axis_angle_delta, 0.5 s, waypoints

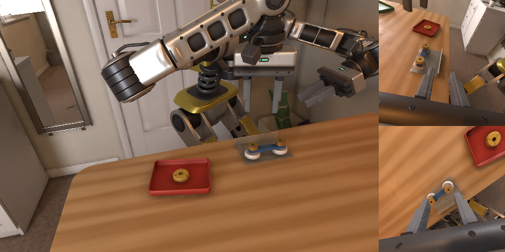R 348 -287 943, 0 0 -100, -86 -51 0, 45. L 361 -98 892, -49 -74 -46, -83 55 0, 28. Base. Camera 612 -709 1189, -67 55 -51, 67 73 -9

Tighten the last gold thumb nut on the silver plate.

done
